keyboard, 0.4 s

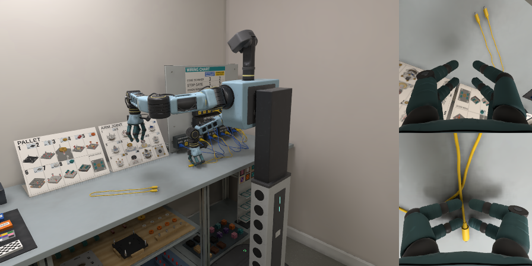R -28 629 1585, 10 99 6, 50 0 -86, 9, tips 19 -12 109, 19 12 109, -19 12 109, -19 -12 109. L -341 376 1358, -1 100 0, -37 0 -93, 24, tips 18 20 131, 19 -20 131, -19 -20 131, -19 20 131. Base. Camera 626, -1 25 97, 100 2 0

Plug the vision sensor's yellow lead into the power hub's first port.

R> z16 thumb 0 -2 0 index 0 1 0 middle 0 2 0 ring 0 -2 0
